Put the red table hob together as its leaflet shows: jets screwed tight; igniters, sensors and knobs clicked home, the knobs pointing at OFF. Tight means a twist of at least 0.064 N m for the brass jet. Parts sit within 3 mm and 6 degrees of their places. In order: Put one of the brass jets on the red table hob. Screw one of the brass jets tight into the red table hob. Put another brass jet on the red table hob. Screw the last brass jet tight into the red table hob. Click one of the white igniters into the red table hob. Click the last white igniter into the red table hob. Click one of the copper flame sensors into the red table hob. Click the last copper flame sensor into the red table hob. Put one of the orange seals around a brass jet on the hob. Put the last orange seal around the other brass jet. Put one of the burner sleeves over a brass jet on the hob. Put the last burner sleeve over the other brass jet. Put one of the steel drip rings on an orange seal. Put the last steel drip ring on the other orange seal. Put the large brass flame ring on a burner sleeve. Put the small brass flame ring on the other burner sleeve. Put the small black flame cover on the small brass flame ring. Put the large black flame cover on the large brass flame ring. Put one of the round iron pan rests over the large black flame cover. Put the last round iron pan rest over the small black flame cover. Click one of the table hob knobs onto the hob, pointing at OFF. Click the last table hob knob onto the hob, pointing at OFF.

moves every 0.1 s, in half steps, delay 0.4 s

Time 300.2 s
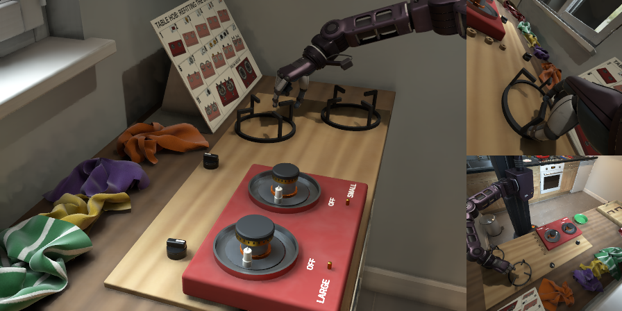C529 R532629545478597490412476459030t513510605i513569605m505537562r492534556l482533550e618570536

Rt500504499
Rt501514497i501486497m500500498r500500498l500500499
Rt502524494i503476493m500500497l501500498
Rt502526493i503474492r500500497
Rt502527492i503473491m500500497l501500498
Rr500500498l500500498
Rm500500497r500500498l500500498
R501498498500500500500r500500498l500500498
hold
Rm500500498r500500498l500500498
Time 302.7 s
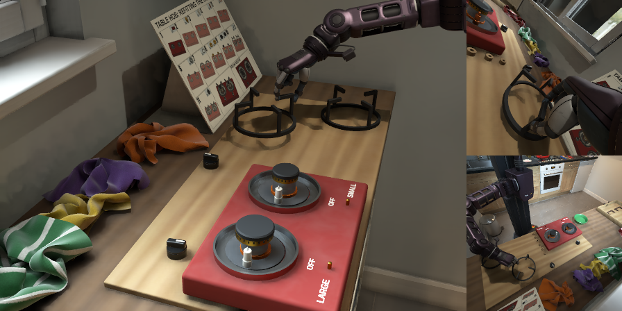C529 R531620533479597490412477458022t512516604i512563605m505538552r491535547l482535543e623568537

R496450394
R495450391
R495452391t501526492i505473491r500501500
R494454395
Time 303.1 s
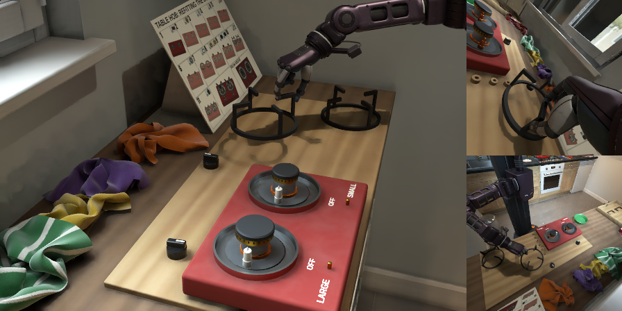C529 R529612516479597490412477458022t512516604i512563605m505538552r491535547l482535543e624567537

R494458406
R494468412e458478487
R495480410e453476483
R494492406t507526493e446480479
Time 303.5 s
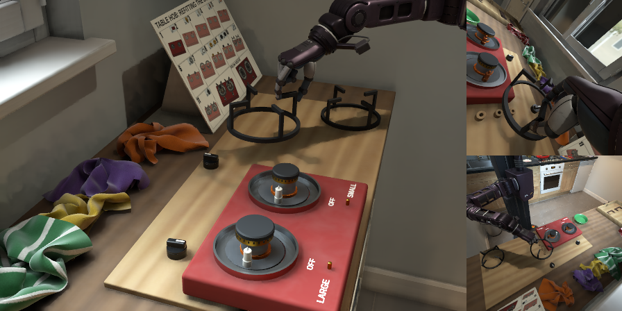C529 R528603495478597490413476458022t512516604i513563605m505538552r491536547l482535543e620565536

R494498400e438482472
R492500393
R494498389
R496498387
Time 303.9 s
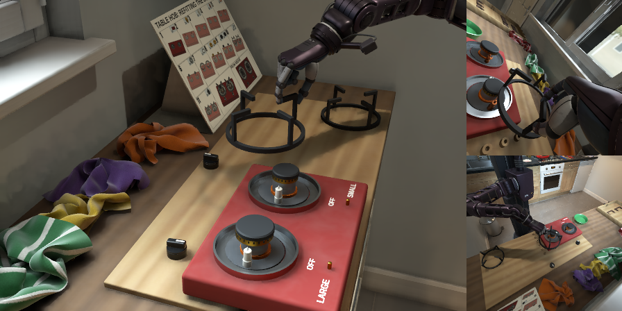C529 R526598477478597490413476458021t508517604i515563605m505538552r491536547l482535543e610561534

R497496390t506527492i501473491
R499498392499500504500e427490439
R497496396e431484432
R498496403e439488434
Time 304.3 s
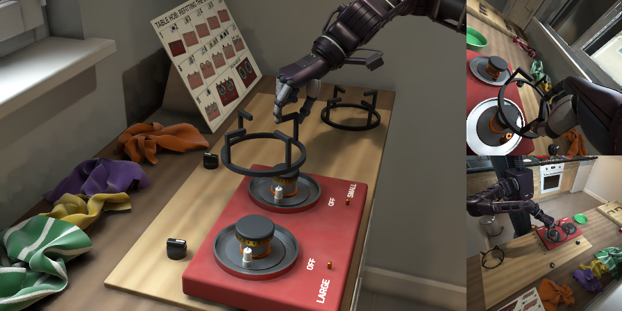C529 R524598457478597490413476458022t511516604i515563605m505538552r491536547l482535543e596558527

R496496413
R497502425
R497506438
R499518449
